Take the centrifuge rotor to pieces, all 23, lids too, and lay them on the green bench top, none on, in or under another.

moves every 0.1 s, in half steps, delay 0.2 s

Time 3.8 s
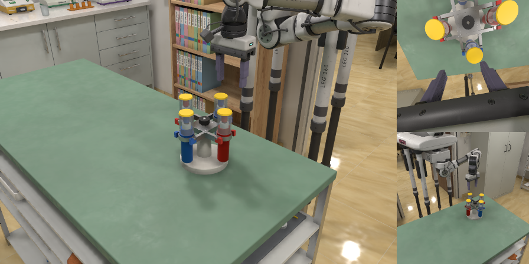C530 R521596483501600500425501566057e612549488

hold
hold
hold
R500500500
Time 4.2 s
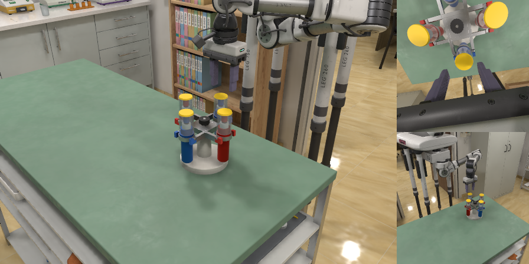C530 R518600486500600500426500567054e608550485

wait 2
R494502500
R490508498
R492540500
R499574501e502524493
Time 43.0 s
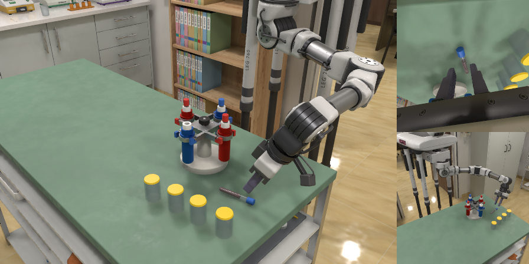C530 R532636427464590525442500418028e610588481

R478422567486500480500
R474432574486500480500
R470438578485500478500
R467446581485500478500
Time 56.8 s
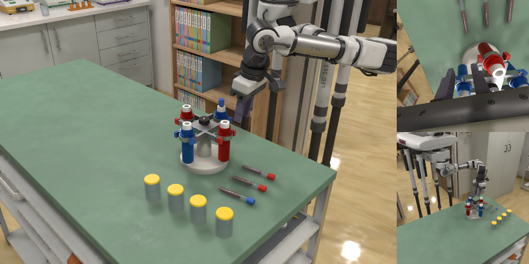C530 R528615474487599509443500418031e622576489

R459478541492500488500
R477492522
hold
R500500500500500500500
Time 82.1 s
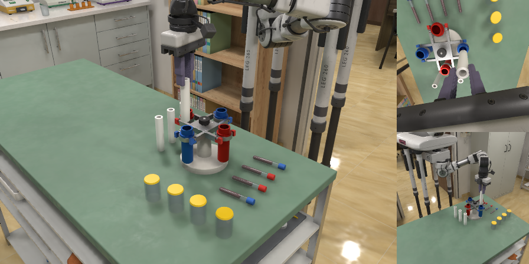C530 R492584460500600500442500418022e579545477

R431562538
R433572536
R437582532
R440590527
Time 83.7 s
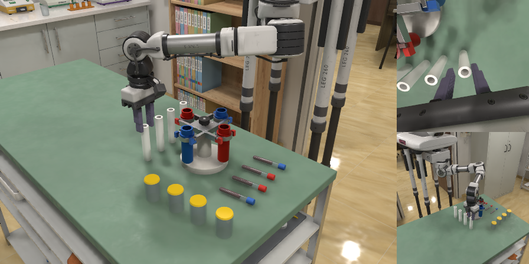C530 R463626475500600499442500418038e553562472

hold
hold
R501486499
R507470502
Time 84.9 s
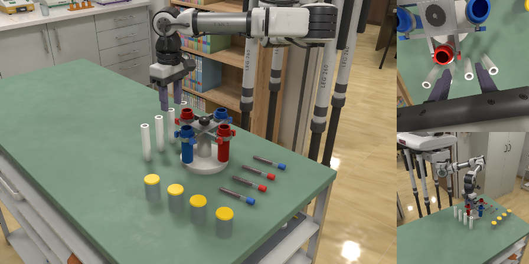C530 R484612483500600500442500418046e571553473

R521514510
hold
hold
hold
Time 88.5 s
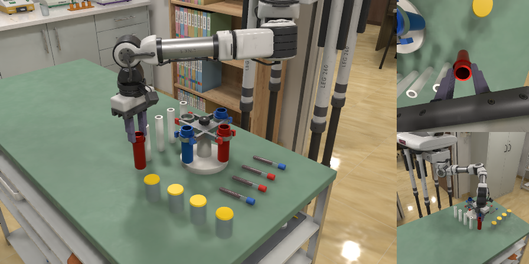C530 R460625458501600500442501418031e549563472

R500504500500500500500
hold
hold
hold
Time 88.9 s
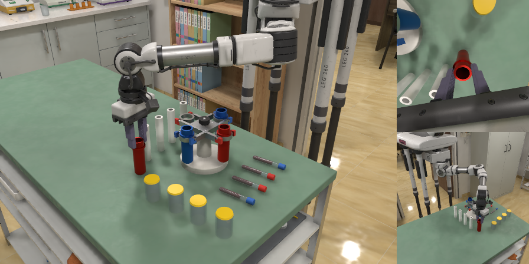C530 R460628458500600500442500418031e549566472

hold
hold
hold
hold
hold
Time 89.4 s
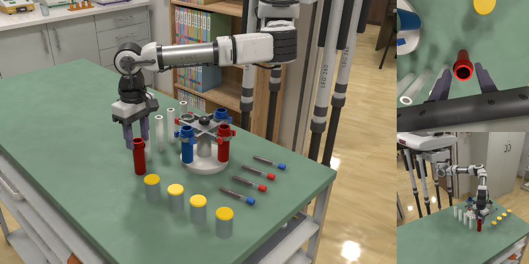C530 R460628458500600500442500418046e549565472

hold
R501476501
R508452506
R535440519
R566446534
R588456540
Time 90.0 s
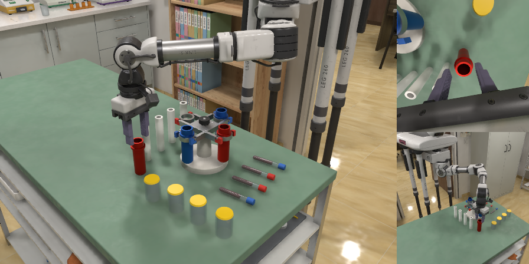C530 R460623458500600500442500418046e550563472

R598468545
R601478545
R601482545
R601486548
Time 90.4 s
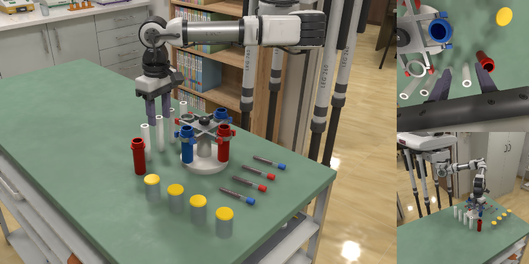C530 R477614466500600499442499418046e568556472

R602490552
R602496552e601502528
R601502548
R584514539
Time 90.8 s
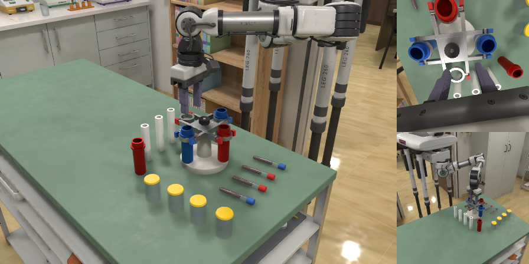C530 R498611476500600499442499418046e589553477

R560524528
R532520516
hold
hold
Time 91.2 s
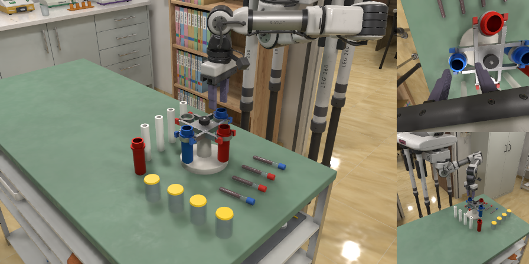C530 R515613484500600500442500418046e606555483

hold
R499522499
R500540497500500500480
R499534499
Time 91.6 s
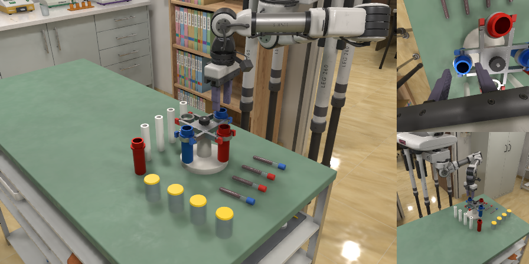C530 R517614485500600500442500418046e607555483

R499516499
hold
hold
hold
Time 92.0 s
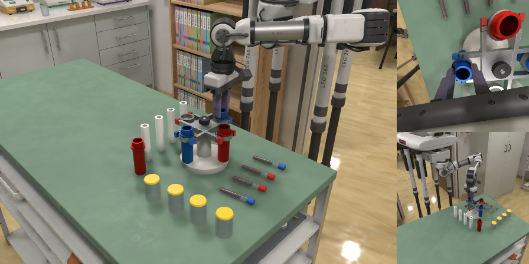C530 R517620485500600500442500418031e607558482

R500502500500500500494
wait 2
R500478500
R500448497
R500416497
R500396497
R500386497
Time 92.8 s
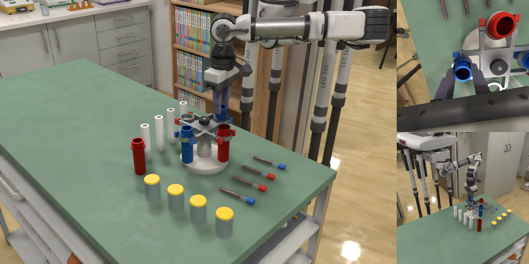C530 R517615485500600500442501418031e607556483

R497386494
R481396480
R461408465
R438434449
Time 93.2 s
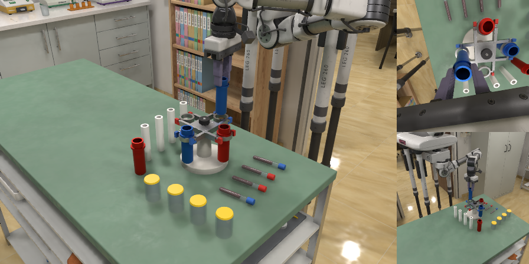C530 R516593484500600500442500418031e606546486

R424462437
R418492429
R418514426
R423536427
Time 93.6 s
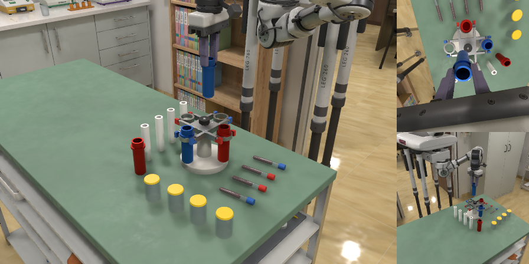C530 R505578474500600501442501418031e593540483

R427552432
R432570440
R438584449
R447596459
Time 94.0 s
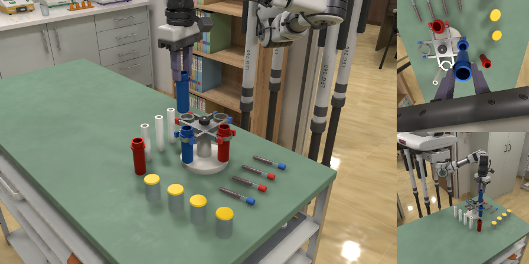C530 R489584460501600501442501418031e575544477

R456602468
R471606475
R482608481
R492606488
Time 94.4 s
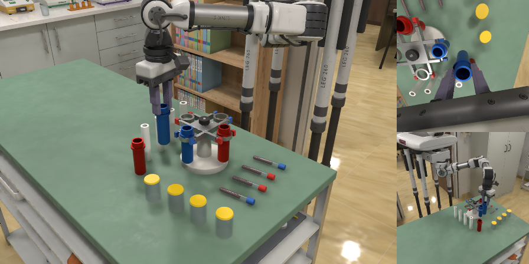C530 R477603450500600500442501418031e564553473

R499598496
R500568500
R501536501500500500515
R500512500
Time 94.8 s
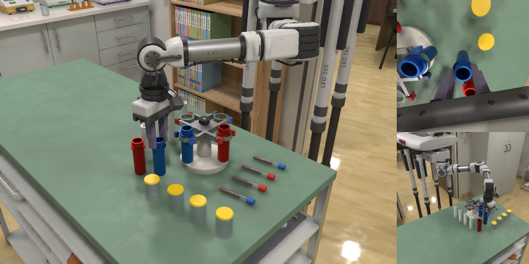C530 R475624448500600500442500418031e562564471

hold
hold
hold
hold
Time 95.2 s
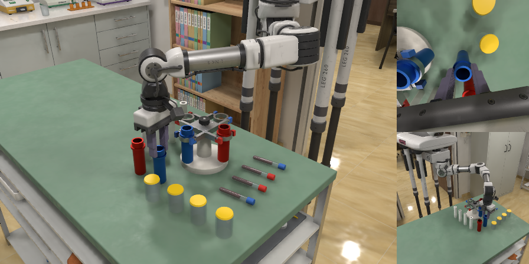C530 R475629448500600500442500418031e562566470

hold
hold
hold
hold
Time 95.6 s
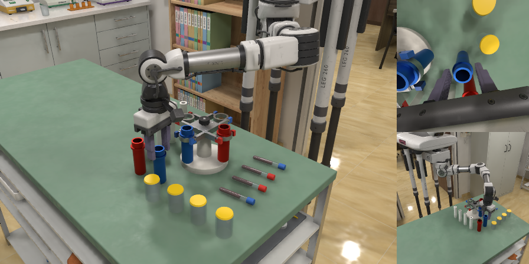C530 R475629448500600500442500418046e562567470

R503478503
R507454507
R521432516
R540424525
R563436540
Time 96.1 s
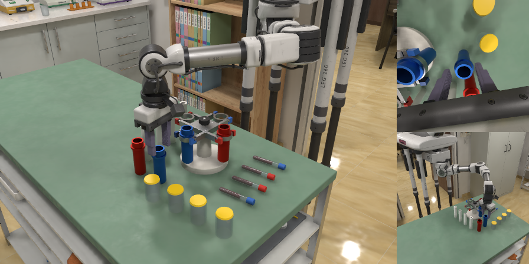C530 R476625448500600500442500418046e563564471

R574460546
R564490538
R545512527
R522516515
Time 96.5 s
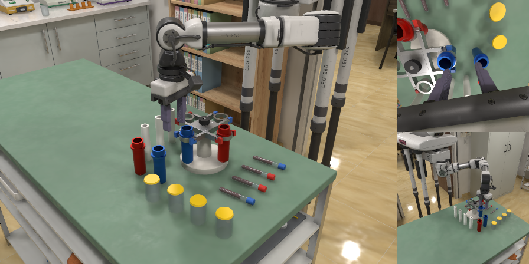C530 R487612456500600500442500418046e576556473

hold
hold
hold
R500522500
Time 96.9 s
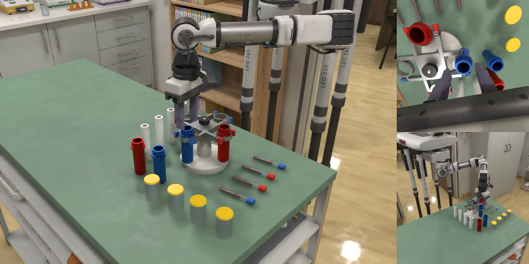C530 R493614459500600500442500418046e582557474

R501540499500500500480
R500534497
R499514499
hold
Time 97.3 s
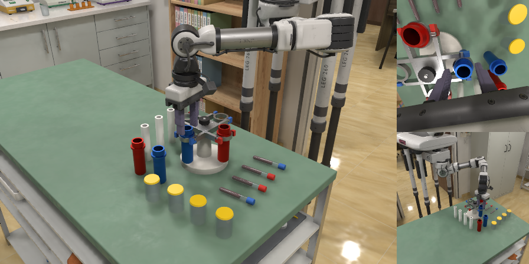C530 R493619459500600500442500418046e582559473

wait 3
R500500500500500500494
hold
hold
R500480500
R500456500
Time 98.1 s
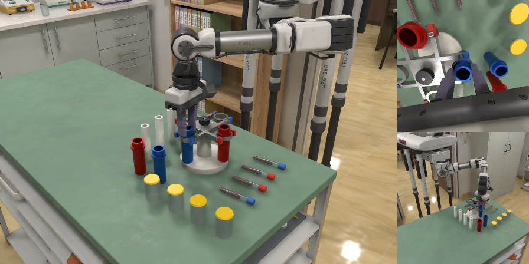C530 R493620459500600500442500418031e582559473

R500428500
R500408500
R499398499
R496404496
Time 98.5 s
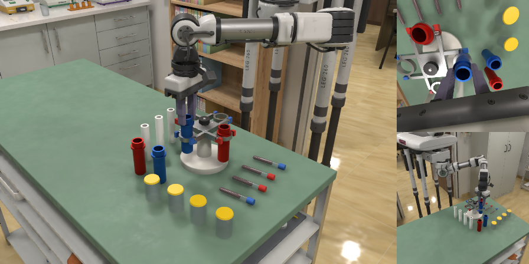C530 R493609459500600500442500418031e582556474

R492434474
R490470452
R485514435
R482548429
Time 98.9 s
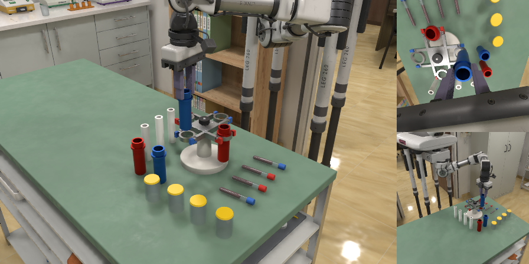C530 R492592456500600500442500418031e580547476

R485574437
R490586452
R495596469
R498602483
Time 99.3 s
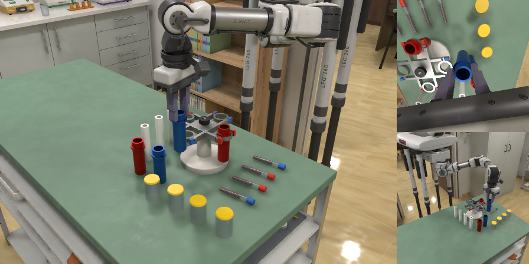C530 R489603442501600501442501418031e573553474

R502596490
R503582492
R506554494
R503530497500500500515
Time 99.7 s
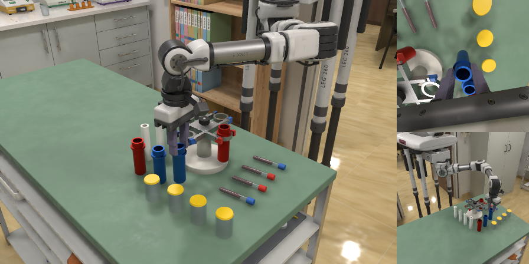C530 R489623438500600500442500418031e573563471

hold
R500502500
hold
hold
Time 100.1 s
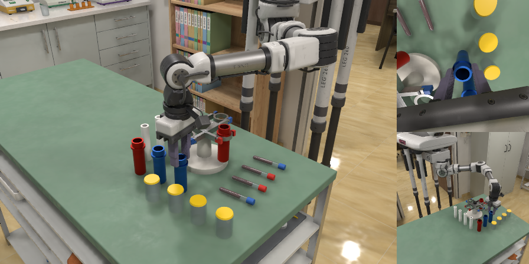C530 R489629438500600500442500418041e573567470

hold
R501476501
R508452506
R529436522
R551434540
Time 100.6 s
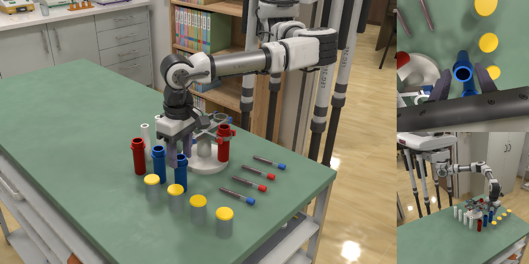C530 R489627438500600500442500418046e573566471

R568446554
R579464563
R585484566
R585496563
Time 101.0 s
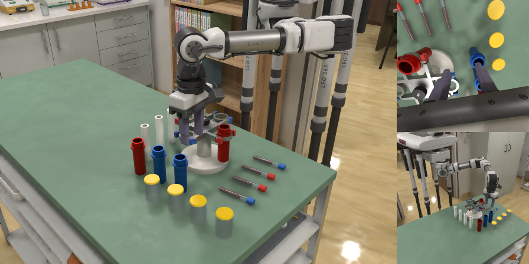C530 R498615445500600500442500418046e584559474

R568508554
R546516539
R521514522
R507506507
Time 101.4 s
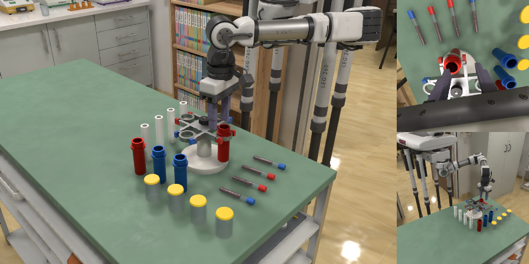C530 R515613458500600499442499418046e603556480

R501502501
hold
hold
hold
R499520499
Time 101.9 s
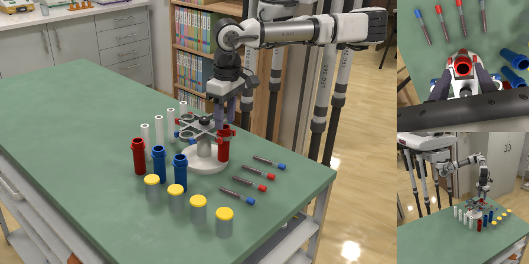C530 R518615460500600500442500418046e606557482

R497538500500500500480
R497532500
R500512500
hold
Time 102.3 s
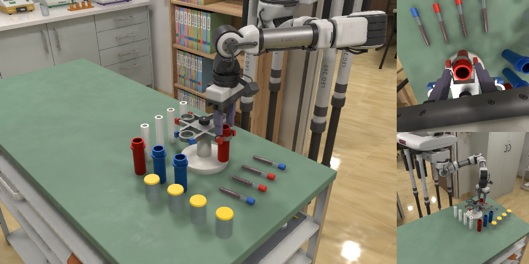C530 R517620460500600500442501418046e605559481

R500500500
hold
hold
R500500500500500500494
hold
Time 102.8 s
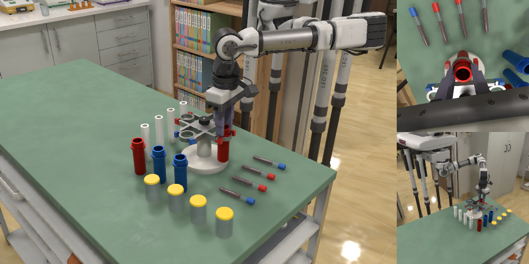C530 R517620460500600500442500418031e605560481

hold
R500476500
R500446500
R500414500
R500394500
R502392496
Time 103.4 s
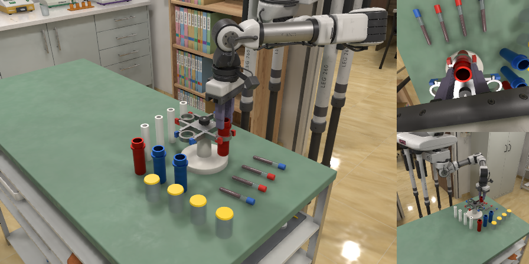C530 R517613460500600500442500418031e605557481

R500406489
R484442460
R466480430
R454518408
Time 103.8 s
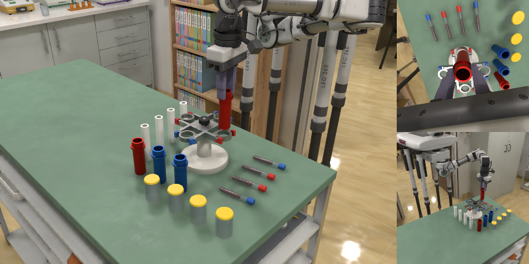C530 R517592459500600500442500418031e604548484

R454544403
R460566408
R467580421
R477592441
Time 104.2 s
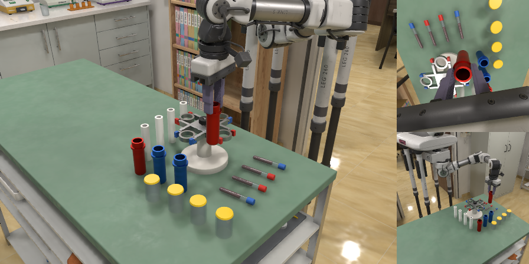C530 R508597440501600501442501418031e591550478

R484600460
R491602476
R495594489
R497566497
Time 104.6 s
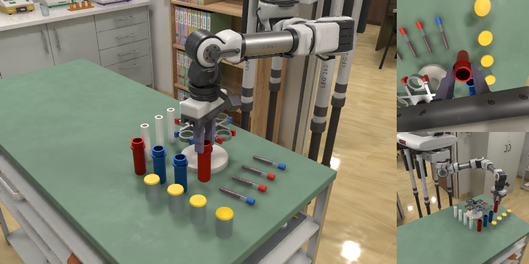C530 R504616429501600501442501418031e583560473

R499538501499500501515
R499516501
hold
hold
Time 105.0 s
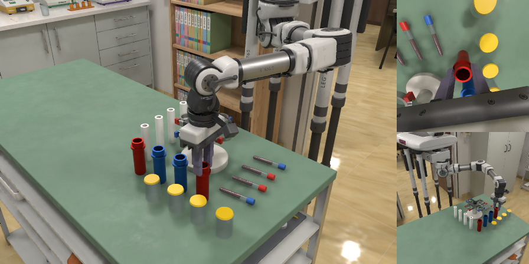C530 R503628428500600500442500418031e582567472

hold
hold
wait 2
R501482499
R500464503500502500500
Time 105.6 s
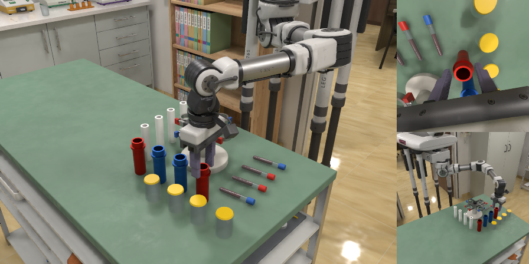C530 R503628428500600500442500418046e582568472

R492454530500504500500
R483458560500508500504
R475464579500508500500
R472474587501510499500
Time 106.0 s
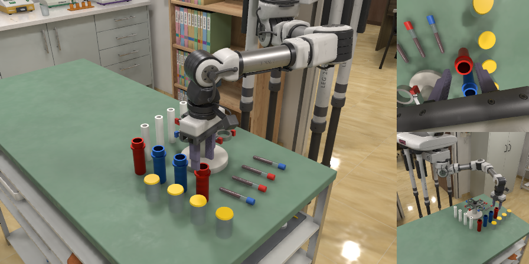C530 R503623430500600500441500419046e583565472

R468486591501510499500
R467498590500510500500
R473512570500508500500
R483520546
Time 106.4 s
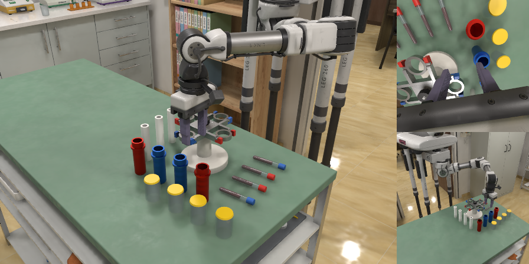C530 R497617448500600500436500423050e584560473

R492518521503502500500
hold
hold
hold
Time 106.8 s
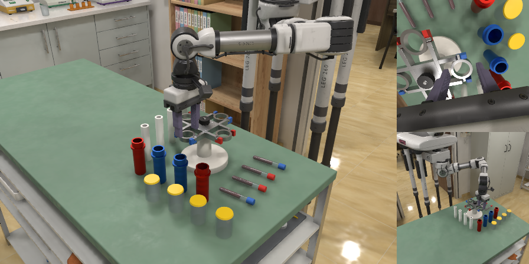C530 R493620459500600500433500426050e582560473

R498514504
R497528506500502500487
R498524504
R500510500
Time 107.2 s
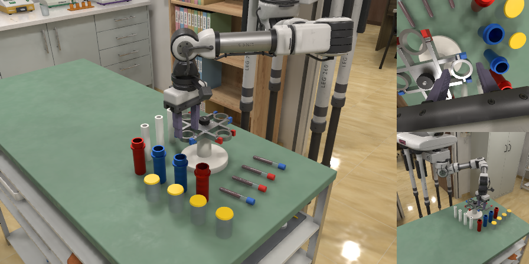C530 R493621459500600500433500426050e582561473

hold
hold
hold
hold
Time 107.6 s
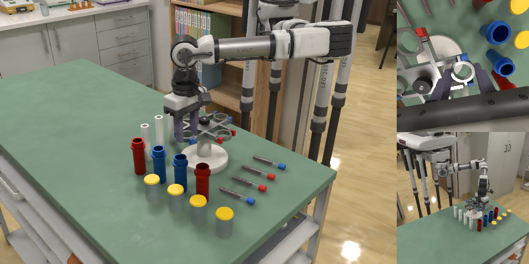C530 R493624460500600500432501427042e582563472

R497500497499498501494
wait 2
R500478497
R500456503
R496442528
R494446561
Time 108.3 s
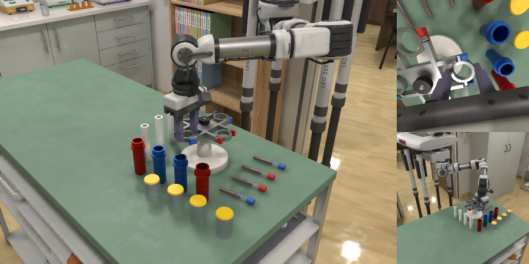C530 R493623459500600500432500426042e582562472

R486460593
R483478613
R481490620
R480496618
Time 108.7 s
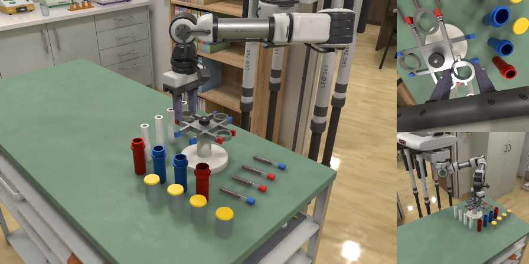C530 R491612471500600499433499426042e582555474

R480506615
R482514611
R483520607
R483526604
